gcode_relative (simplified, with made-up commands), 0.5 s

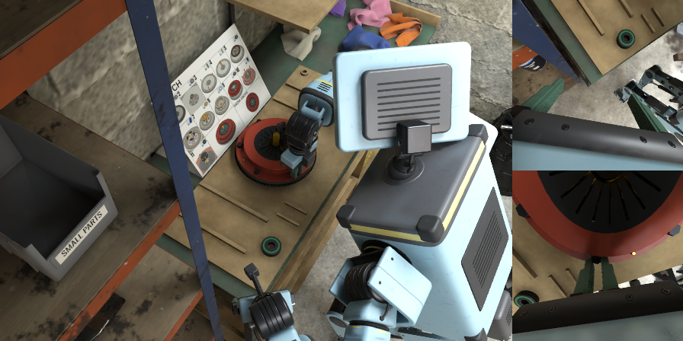R 427 -18 71, 0 0 -100, -16 -99 0, 14. L 289 398 154, 33 -35 -88, -72 -70 0, 110. Base. Camera 89 724 1237, 31 -48 -82, -84 -55 0

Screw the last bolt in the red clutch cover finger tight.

T1 G91 G1 X1.2 Y2.1 Z-0.1 A-0.2 B0.2 C-14.8 S0.0
